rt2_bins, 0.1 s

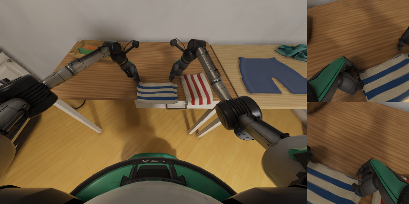R 581 -110 860, -48 38 -79, 86 0 -52, 14, tips 15 26 124, 15 67 125, 6 43 74, -10 40 66, -22 39 59. L 564 94 862, -47 -38 -79, -86 0 51, 14, tips 15 -26 124, 15 -68 125, 7 -43 74, -10 -40 65, -21 -39 59. Base. Head 0 52. Camera 114 0 1316, 54 0 -84, 0 -100 0

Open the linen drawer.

0 133 127 129 128 127 128 220 128 128 128 128 128 128 128 128 128 128 128 128 128 128 128 133 129 130 128 127 128 218 128 128 128 128 128 128 128 128 128 128 128 128 128 128 129 128 128 128 128 128
